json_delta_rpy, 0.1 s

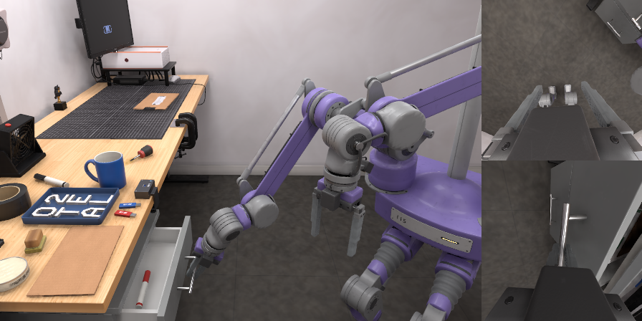R 551 -438 21, 20 -44 -88, 63 -63 46, 12. L 439 -58 304, 0 0 -100, 0 -100 0, 80. Camera 1007 260 801, -61 -65 -44, -73 69 -1

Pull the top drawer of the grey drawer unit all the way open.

{"right": {"position": {"x": -15.7, "y": 15.6, "z": -0.2}, "rotation": {"roll": 0.9, "pitch": 0.8, "yaw": 0.0}, "grip": 0.07}}
